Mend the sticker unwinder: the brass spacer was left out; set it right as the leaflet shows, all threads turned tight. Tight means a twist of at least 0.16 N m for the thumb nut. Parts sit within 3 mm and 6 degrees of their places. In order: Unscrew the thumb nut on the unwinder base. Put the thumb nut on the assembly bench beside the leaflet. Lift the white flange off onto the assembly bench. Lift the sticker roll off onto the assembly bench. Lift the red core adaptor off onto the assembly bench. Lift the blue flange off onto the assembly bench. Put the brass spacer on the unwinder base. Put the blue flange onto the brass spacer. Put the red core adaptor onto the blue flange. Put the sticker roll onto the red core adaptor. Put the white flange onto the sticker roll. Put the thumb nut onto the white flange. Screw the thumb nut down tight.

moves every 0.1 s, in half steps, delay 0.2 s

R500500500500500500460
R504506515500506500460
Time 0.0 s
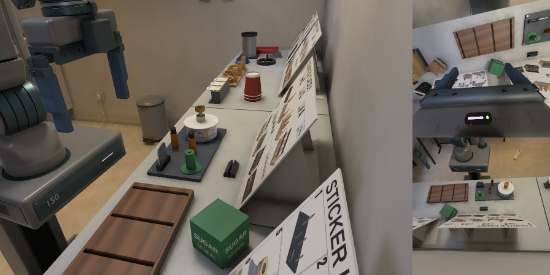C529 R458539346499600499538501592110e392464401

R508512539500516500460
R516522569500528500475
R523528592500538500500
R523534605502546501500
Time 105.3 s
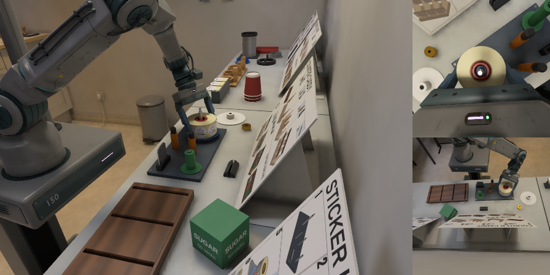C529 R491605464532588465427500432099e460505412

hold
R500500500500500500511
hold
hold
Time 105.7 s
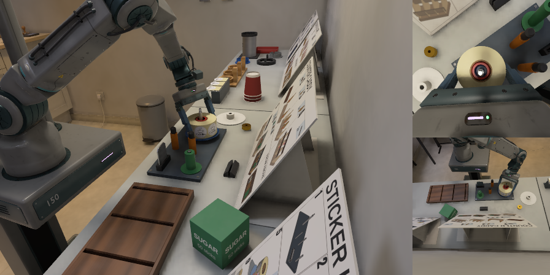C529 R491605464532588465427500432110e460506412

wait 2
R498482499
R498458499
R500426500
R502404501e464452481
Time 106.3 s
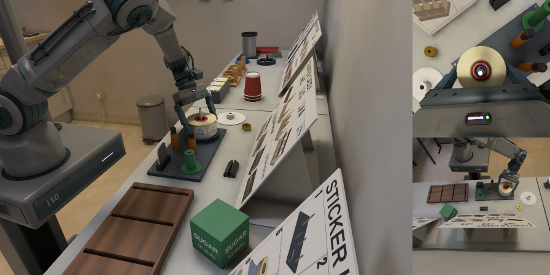C529 R491603464532588465427500432110e459503411

R514406521e475468494
R534430548500496500500
R554464575499492502500
R563486590500492500500
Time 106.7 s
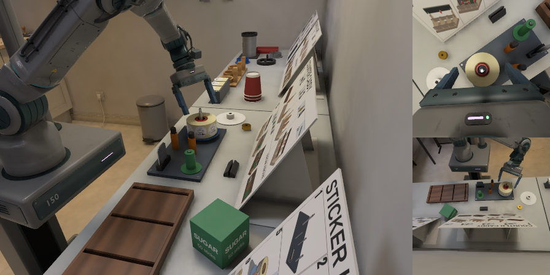C529 R492586466532588466427500432110e454497411

R565500594500492500500e531556576
R568506596501490498500e528562579
R566522592500490500500e524568581
R561540586500490497500e522572581
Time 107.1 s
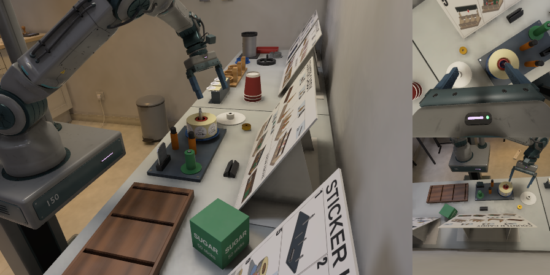C529 R506583486533589468431499427110e460507425

R547568568500492497500
R532592544
R516594522
R504580508
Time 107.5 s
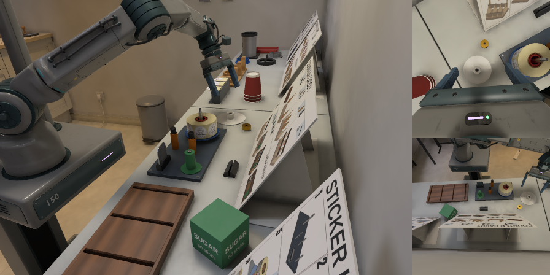C529 R516595500535588469435499424110e464521439

R502550501
hold
hold
R498500499
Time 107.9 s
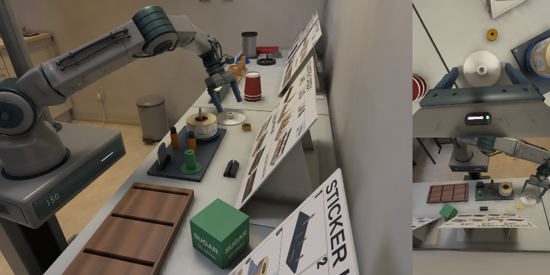C529 R517606501536588469435500424110e465527442

hold
R500506500500500500460
R501524498500500500460e507520498
R500542500500500500463
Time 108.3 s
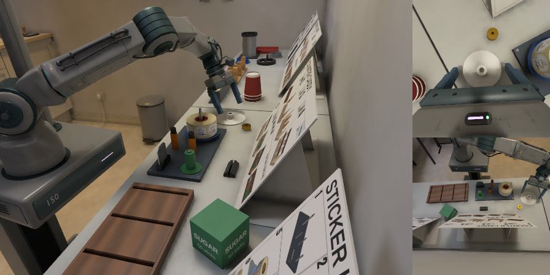C529 R517607501536588469435500424074e465527442

R500546497
R500532500
R500518500
hold
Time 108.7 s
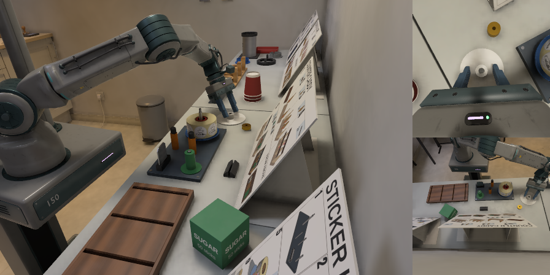C529 R517614500536588469435500424052e466532442

hold
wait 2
R498498499500500500460
R498498499500500500460
R500500500500500500460
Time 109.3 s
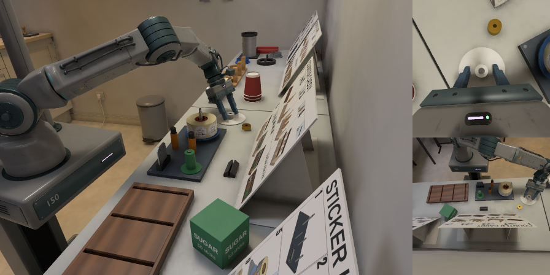C529 R517615501536588469435500424052e466532442

R500500500500500500490
R500500500500500500490
R500484500500500500490
R500460500
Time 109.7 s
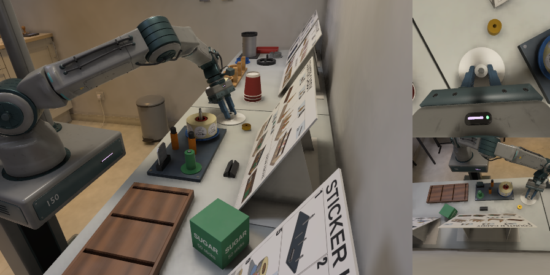C529 R517615501536588469435500424029e466532442

R500426500
R501404498e488454486
R498392493e487448480
R490394483e484442471
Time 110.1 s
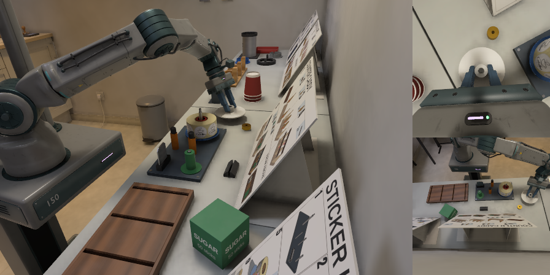C529 R517603501536588469435500424029e465525441

R474406465500502500500
R460422443500506500500
R448446426499508502500
R439470414499510502500e479438422
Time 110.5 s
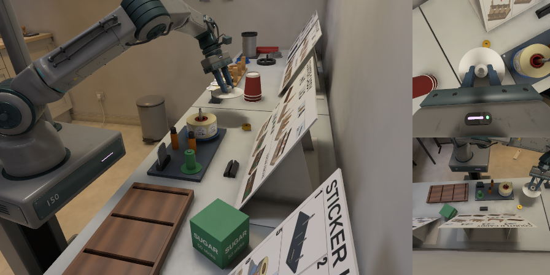C529 R512584494536588469434501425029e461512433

R436488409499510502500e478444419
R435494406500510500500e472446421
R437498410500510503500e468450429
R440506417500510503500e468458436
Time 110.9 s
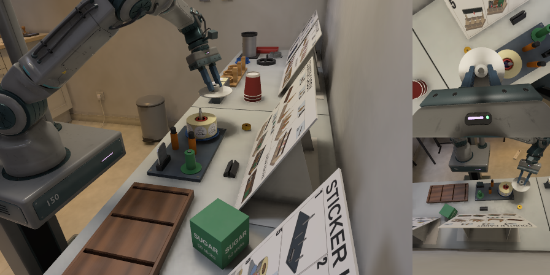C529 R500580477534588467430501429029e456500417

R455520436
R473536462
R490532487
R497518498
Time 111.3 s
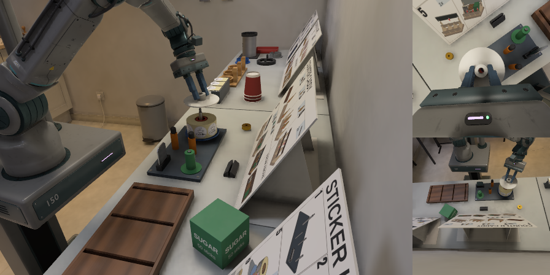C529 R491583464532588466427500432029e451494408

hold
hold
hold
R500508500
R498518499
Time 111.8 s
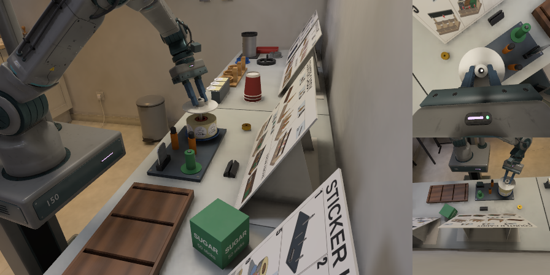C529 R490586464532588466427500432029e452495408

R498526499
R500528500
R500530500
R500534500e518522506
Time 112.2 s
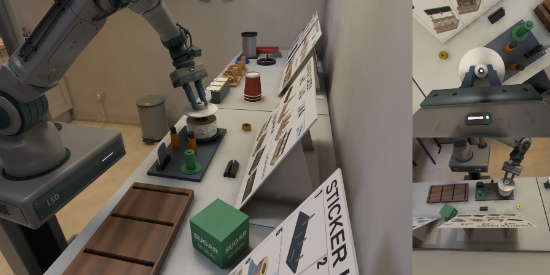C529 R490590464532588466427500432029e454497409

R500532500
R500526500
hold
R498504499
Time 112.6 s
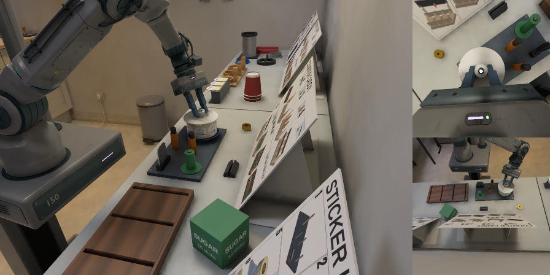C529 R490596464532588466427500432029e457500410

R498504499500502500500
hold
hold
hold
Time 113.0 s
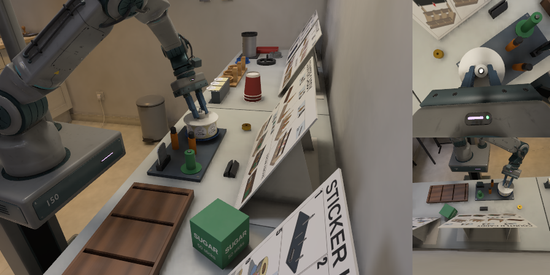C529 R490596464532588465426500433029e457500410

R500500500500500500500
hold
hold
hold
R500500500500500500523
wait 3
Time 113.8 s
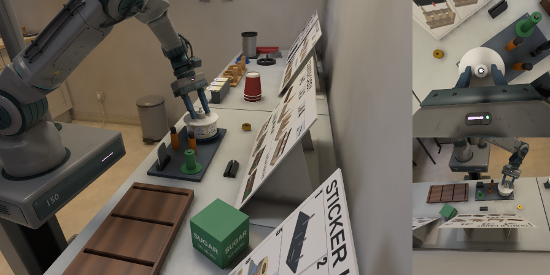C529 R490596464532588465426500433052e457500410

R501490498
R501468498
R509444502503504502500
R530434510510512507500
R559444522516520515500
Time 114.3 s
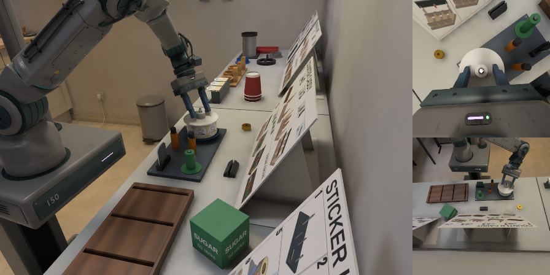C529 R491591464531588466426500433052e454497409

R584470531524530521500e536546492
R600492537532536521500e552570501
R607506541534540521500e554580508
R606516539537540518500e550580517
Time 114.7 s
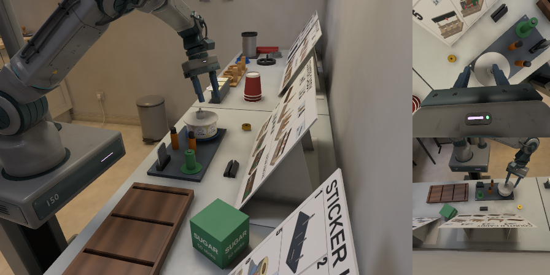C529 R503583468517595473416500445052e460504408

R598538539536538515500e547586518
R582566531530530510500e541588516
R554594521516518505500e532580514
R527604510
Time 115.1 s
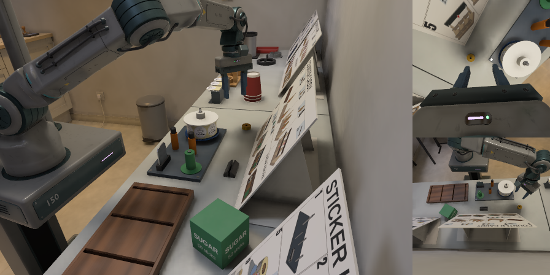C529 R523588476501600495405499469052e469521411

R508592506
R502564501
R499532502
hold
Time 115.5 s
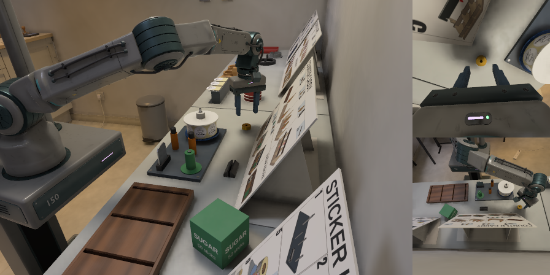C529 R529606478499600500403499474052e472531413

hold
R498500499
hold
hold
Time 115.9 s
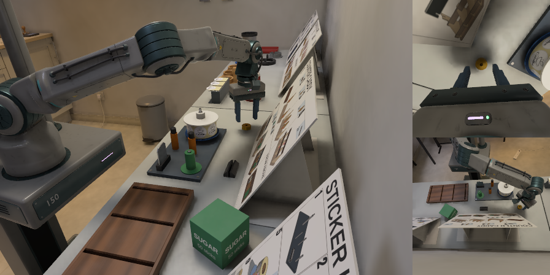C529 R528609478500600500403500474052e473532413

R500516500
R500536500
R500548500
R500540500
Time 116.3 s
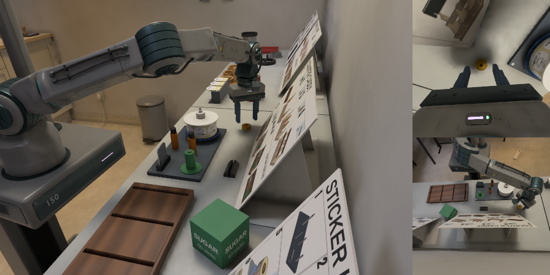C529 R529612478500600500403500474052e473533413

R500524500
hold
hold
hold
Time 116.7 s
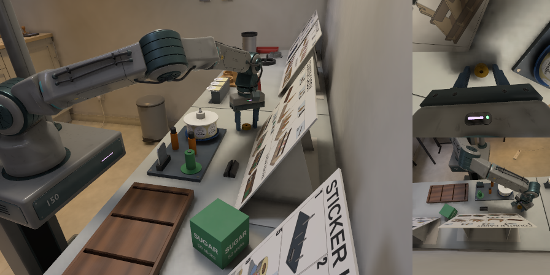C529 R529618478500600500403500474052e474536414

hold
R500500500500500500460
R500500500500500500460
R500500500500500500460
R500500500500500500490
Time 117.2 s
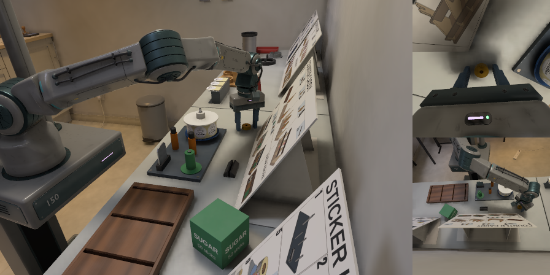C529 R529618478500600500403500474031e474536414

R500498500500500500490
R500478500500500500490e499496494
R500452500
R500418497
R498396499
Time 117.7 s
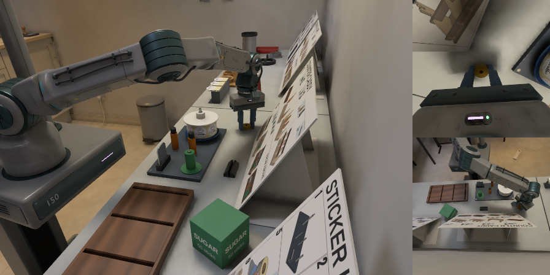C529 R529615478500600500403500474031e473535413

R491386496
R476390492500498500500e478440479
R462410487500478500500
R454436481502454501500
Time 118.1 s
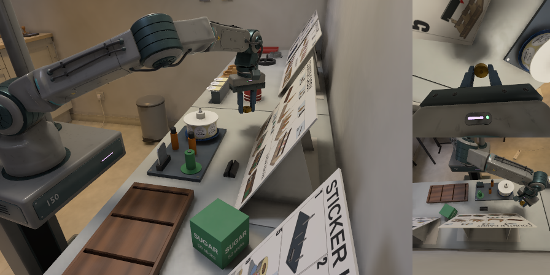C529 R527595477500600500403500474031e470523411

R446460479502434501500
R440474477500426500500
R431484476500422500500e485480444
R426490475500422500500e484486441
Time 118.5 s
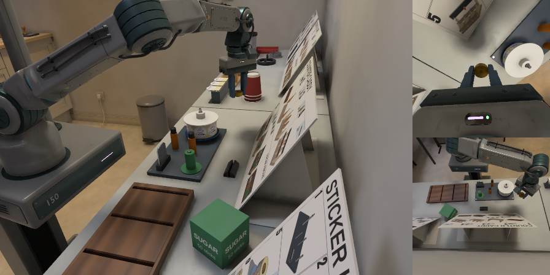C529 R518584474500600500417500444031e466515402

R422496471502422501500e484490438
R420496473503422500500e482488441
R425500474500424500500e485496446
R432504477500428500500e490504453
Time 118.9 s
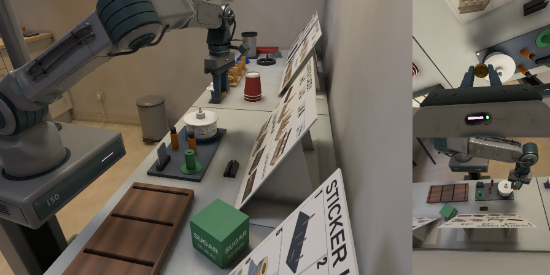C529 R503582469500600500458500409031e462512390

R450520483500450500500
R470534490502474501500
R485532496
R496516499
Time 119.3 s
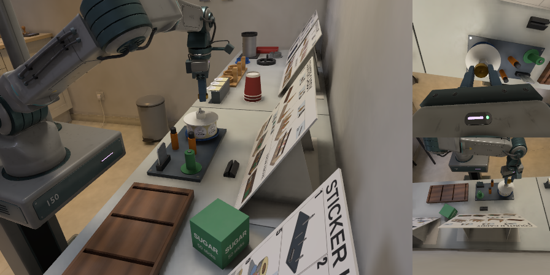C529 R490586465500600500500500400031e461513383

hold
hold
R501506498
R500512497
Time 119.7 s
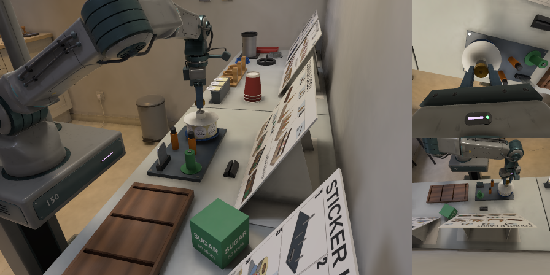C529 R490588465500600500501500400031e462514383

R498514499
R500512500
R500512500
R500512500
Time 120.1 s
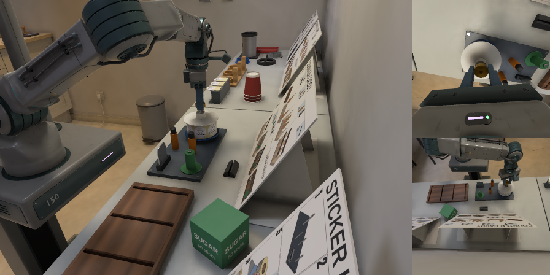C529 R490590464500600500501500400031e462515383

hold
hold
hold
R504500498498550499500e495486506
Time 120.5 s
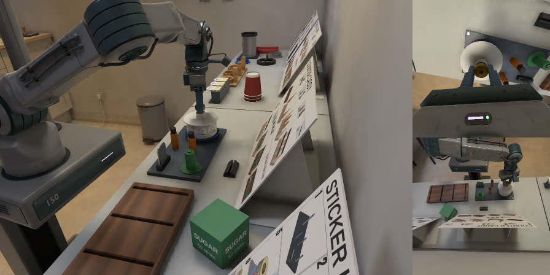C529 R489592465500600500501500400031e462516383

R504500498497600500500
R503500500497628500500
R503500500497630500500e478454523
R503500500497630500500
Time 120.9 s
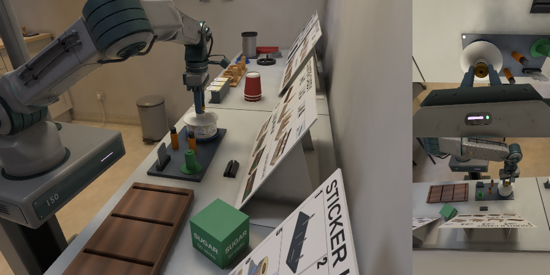C529 R489592465500600500460500408031e460510385

R503500500498630503500
R503500500498630503500e474456531
R504500501498632503500
R504500501496632502500e476460535
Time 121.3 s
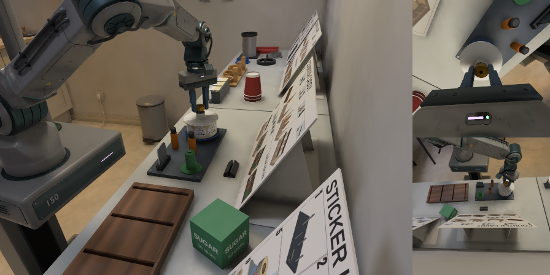C529 R489592464500600501404500473031e455502390

R504500501496630502500
R506500499499630502500
R507500500500632500500e472466537
R507500500499632502500
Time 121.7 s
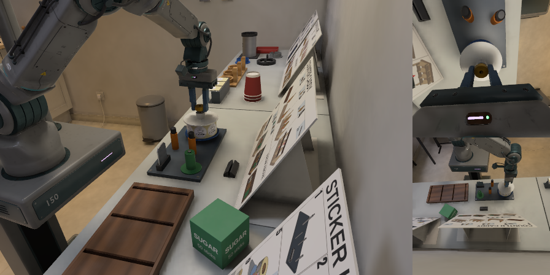C529 R489592464500600500425500566031e450493398

R507500500499630502500
R507500500500630500500e473472540
R507500500498632499500
R507500500498632499500
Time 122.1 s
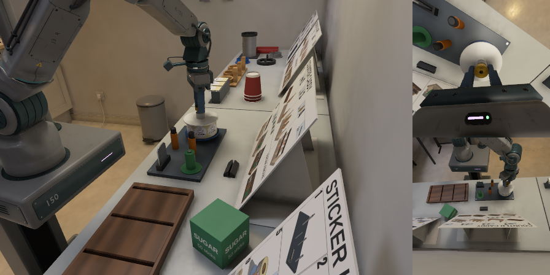C529 R489592465499600500493500600031e445488405

R506502499497630500500e477482538
R506502499498630499500
R506502499498632499500
R504502501498632499500
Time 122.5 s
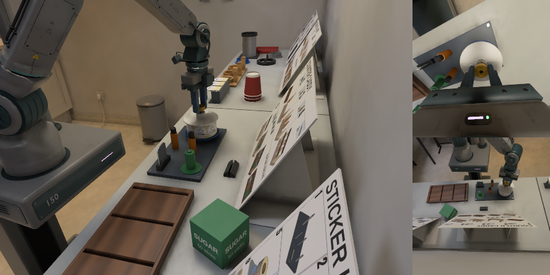C529 R489592464499600500580501560031e440484413

R506502502500630500500e482490534
R507502500499630502500
R507502500499622502500
R507502500498582499500
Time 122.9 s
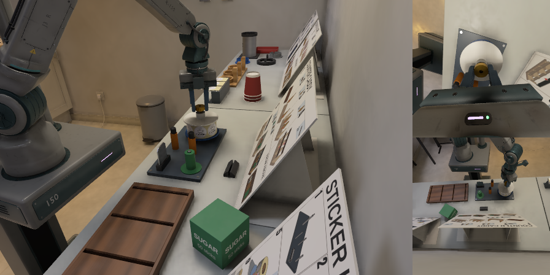C529 R489592464500600500599500486031e436481420

R507502500500536500500
hold
hold
R502500501500500500500
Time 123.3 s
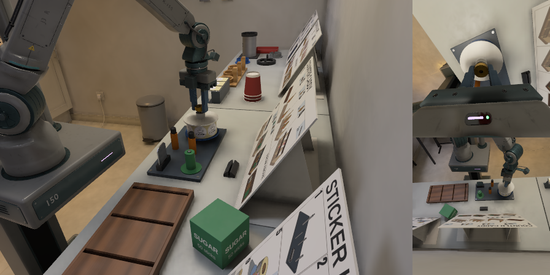C529 R489592464500600500582500443031e434480423

hold
hold
hold
R500500500
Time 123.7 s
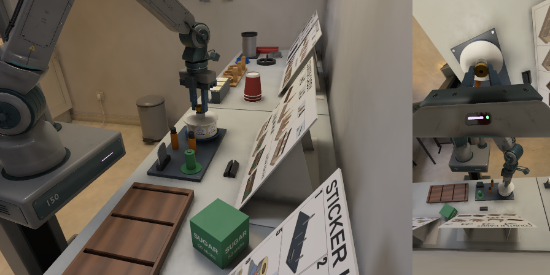C529 R489592464500600500582500443031e434480423

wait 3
R500500500500500500510
hold
hold
R503500500500470500500
R506500499501422498500
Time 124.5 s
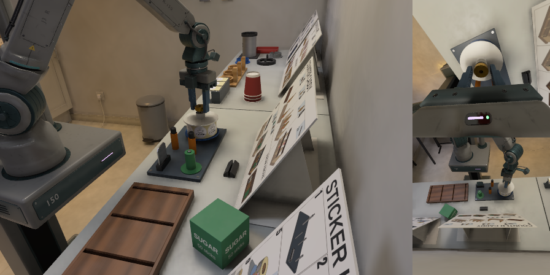C529 R489592464500600500582500443041e434480423

R507502500501386498500
R503502500501374498500
R500500500501372498500e523512462
R500498500501370498500
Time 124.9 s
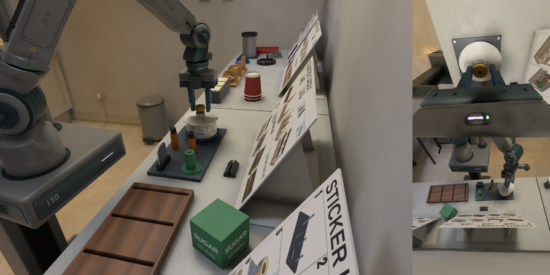C529 R490592465500600500600500505041e437481419

R500500500500370500500
R499500502500372500500
R499500502503372500500e526520459
R500498497503372500500
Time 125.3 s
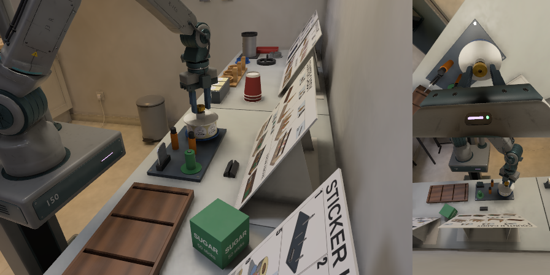C529 R490592465500600500559500581041e441484412

R500500497501372498500e528526456
R500500500501372498500
R499500502501370498500
R500500500501370498500e529532462
